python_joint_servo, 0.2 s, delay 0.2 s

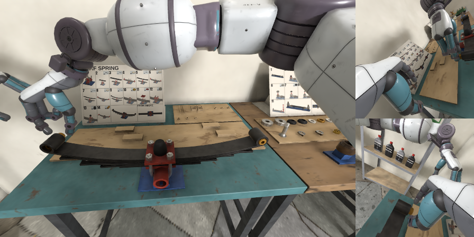R joints 149 8 -98 92 124 -46 -10, 612 311 166, -9 5 -99, 4 100 5, 22, tips 21 29 153, 23 88 154, 8 54 93. L joints -23 97 73 94 128 -62 -43, 711 493 185, 17 -20 -97, -63 73 -26, 57, tips 21 -19 153, 30 -97 155, 6 -96 155. Torso joints 271. Base. Head -4 31. Camera 270 -6 392, 85 -6 -52, -7 -100 0
right.servo_j([2.603, 0.147, -1.717, 1.604, 2.165, -0.804, -0.179])
right.gripper.move(0.022)
right.move_thumb(0.021, 0.029, 0.153)
right.move_index(0.023, 0.088, 0.154)
right.move_middle(0.008, 0.054, 0.093)
left.servo_j([-0.399, 1.699, 1.275, 1.633, 2.239, -1.088, -0.752])
left.gripper.move(0.057)
left.move_thumb(0.021, -0.019, 0.153)
left.move_index(0.030, -0.097, 0.155)
left.move_middle(0.006, -0.096, 0.155)
torso.move(0.271)
base.move(0.000, 0.000, 0.000)
head.move(-0.070, 0.542)

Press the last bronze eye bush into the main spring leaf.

right.servo_j([2.591, 0.147, -1.725, 1.613, 2.149, -0.791, -0.174])
right.gripper.move(0.016)
right.move_thumb(0.022, 0.034, 0.153)
right.move_index(0.023, 0.083, 0.154)
right.move_middle(0.008, 0.055, 0.093)
